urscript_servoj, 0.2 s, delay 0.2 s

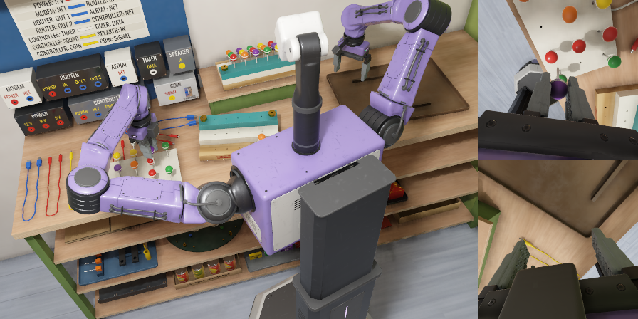R joints 170 34 -13 106 -15 -70 81, 440 -440 171, 0 0 -100, -90 -44 0, 94. L joints 132 65 53 111 73 105 50, 463 304 167, 0 0 -100, 68 -73 0, 24. Torso joints 706. Base. Camera -591 426 1159, 64 -25 -73, -46 -89 -9
servoj([2.9591, 0.5868, -0.2287, 1.8452, -0.2660, -1.2164, 1.4165]) # right
rq_move(0) # right
servoj([2.3125, 1.1275, 0.9308, 1.9381, 1.2819, 1.8334, 0.8749]) # left
rq_move(189) # left
set_torso([0.706])
set_base([0.000, 0.000, 0.0000])

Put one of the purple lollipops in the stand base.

servoj([2.9586, 0.5880, -0.2289, 1.8440, -0.2656, -1.2170, 1.4156]) # right
servoj([2.1720, 0.8164, 1.1235, 1.9798, 1.4226, 1.7148, 1.2691]) # left
rq_move(205) # left
set_base([0.000, 0.000, -0.0001])
